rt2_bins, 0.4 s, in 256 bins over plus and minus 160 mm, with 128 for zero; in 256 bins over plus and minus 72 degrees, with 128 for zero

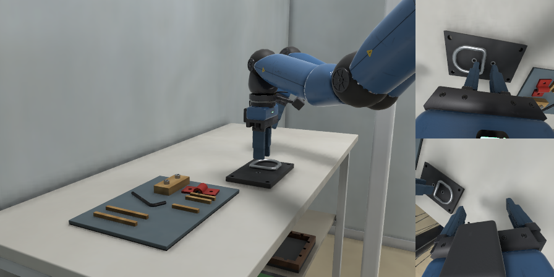R 584 -393 934, 21 42 -89, 63 -75 -20, 94. L 529 -178 900, 0 0 -100, 8 100 0, 26. Camera 240 760 1159, 42 -88 -22, -91 -43 0

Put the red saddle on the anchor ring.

0 128 128 128 128 128 128 0 140 155 137 128 128 104 173
